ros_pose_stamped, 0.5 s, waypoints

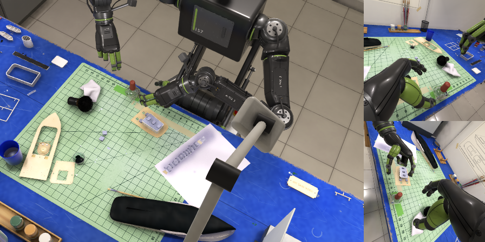R 408 -235 952, 0 0 -100, 73 68 0, 69, tips 15 5 124, 24 89 125, 6 89 125, -10 41 66, -22 39 59. L 415 -82 870, -13 -74 -66, -99 17 0, 73, tips 15 -3 125, 24 -91 126, 6 -91 126, -10 -40 66, -21 -39 59. Camera 1150 333 2110, -48 -18 -86, -48 88 8
right_pose: {position: {x: 0.4082, y: -0.2350, z: 0.9518}, orientation: {x: 0.398, y: 0.917, z: 0.001, w: 0.001}}
right_gripper: {position: 0.0691}
right_thumb: {thumb_x: 0.0147, thumb_y: 0.0050, thumb_z: 0.1239}
right_index: {index_x: 0.0238, index_y: 0.0892, index_z: 0.1253}
right_middle: {middle_x: 0.0061, middle_y: 0.0890, middle_z: 0.1250}
right_ring: {ring_x: -0.0098, ring_y: 0.0406, ring_z: 0.0656}
right_little: {little_x: -0.0216, little_y: 0.0394, little_z: 0.0593}
left_pose: {position: {x: 0.4154, y: -0.0819, z: 0.8702}, orientation: {x: 0.587, y: -0.697, z: 0.265, w: 0.315}}
left_gripper: {position: 0.0726}
left_thumb: {thumb_x: 0.0147, thumb_y: -0.0032, thumb_z: 0.1246}
left_index: {index_x: 0.0239, index_y: -0.0907, index_z: 0.1256}
left_middle: {middle_x: 0.0063, middle_y: -0.0908, middle_z: 0.1259}
left_ring: {ring_x: -0.0095, ring_y: -0.0404, ring_z: 0.0659}
left_little: {little_x: -0.0213, little_y: -0.0391, little_z: 0.0593}

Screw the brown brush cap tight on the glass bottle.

right_pose: {position: {x: 0.4081, y: -0.2351, z: 0.9518}, orientation: {x: 0.398, y: 0.917, z: 0.001, w: 0.001}}
right_gripper: {position: 0.0694}
right_thumb: {thumb_x: 0.0148, thumb_y: 0.0050, thumb_z: 0.1238}
right_index: {index_x: 0.0237, index_y: 0.0889, index_z: 0.1252}
right_middle: {middle_x: 0.0060, middle_y: 0.0892, middle_z: 0.1250}
right_ring: {ring_x: -0.0098, ring_y: 0.0405, ring_z: 0.0648}
right_little: {little_x: -0.0216, little_y: 0.0397, little_z: 0.0587}
left_pose: {position: {x: 0.4196, y: -0.0543, z: 0.8990}, orientation: {x: 0.589, y: -0.697, z: 0.261, w: 0.314}}
left_gripper: {position: 0.0752}
left_thumb: {thumb_x: 0.0147, thumb_y: -0.0012, thumb_z: 0.1246}
left_index: {index_x: 0.0238, index_y: -0.0917, index_z: 0.1256}
left_middle: {middle_x: 0.0064, middle_y: -0.0910, middle_z: 0.1259}
left_ring: {ring_x: -0.0095, ring_y: -0.0406, ring_z: 0.0659}
left_little: {little_x: -0.0207, little_y: -0.0392, little_z: 0.0585}
